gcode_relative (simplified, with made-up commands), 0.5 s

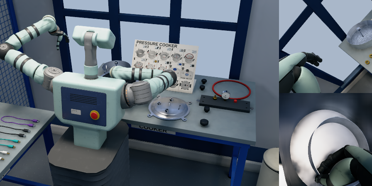R 328 -12 879, -50 -3 -86, 86 5 -50, 1, tips 13 30 105, 19 44 104, 6 45 105. L 465 378 1142, 0 0 -100, -100 0 0, 81, tips 13 22 97, 17 -100 97, 3 -101 99. Base. Camera -1162 -621 1924, 81 26 -52, 29 -96 -1

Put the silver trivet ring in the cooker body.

T1 G91 G1 X1.2 Y10.2 Z-0.4 A0.1 B-0.3 C-3.8 S0.6
